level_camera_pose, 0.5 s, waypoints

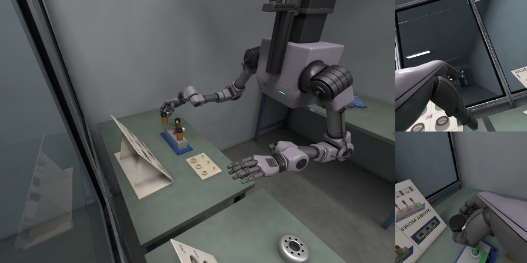R -214 600 1131, -42 71 -56, -81 0 59, 34, tips 14 21 124, 23 70 125, 5 70 125, -12 42 56, -28 39 51. L 143 506 510, -82 58 -6, 50 75 43, 96, tips 15 12 123, 26 -105 124, 5 -106 125, -16 -106 122, -40 -102 103. Base. Camera 786, 0 54 84, 100 0 0
R447650533458571444419500559034t500500500i500500500m500500500r500500500l500500500 L536627378418558494550575543096t500500500i500500500m500500500r500500500l500500500 B500500500

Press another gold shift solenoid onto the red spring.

R462648524461574445418500558019t504529491i499485496m500486495r500500501l500500501 L536627378418558493550575543096
